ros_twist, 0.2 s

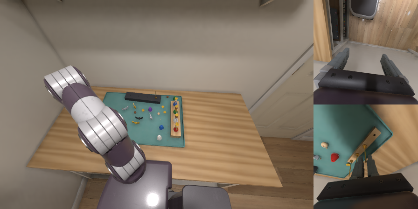R 360 -452 889, 25 -22 -94, 67 75 0, 15. L 404 88 1074, 0 0 -100, 0 100 0, 94. Base. Head -86 52. Camera -53 -76 1588, 4 -61 -79, -100 -7 0

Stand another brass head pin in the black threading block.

right_twist: {linear: {x: 0.001, y: 0.000, z: -0.037}, angular: {x: 0.00, y: 0.00, z: 0.00}}
right_gripper: {position: 0.015}
left_twist: {linear: {x: 0.000, y: 0.000, z: 0.000}, angular: {x: 0.00, y: 0.00, z: 0.00}}
left_gripper: {position: 0.094}
cmd_vel: {linear: {x: 0.000, y: 0.000}, angular: {z: 0.00}}
head: {pan: 0.00, tilt: 0.00}
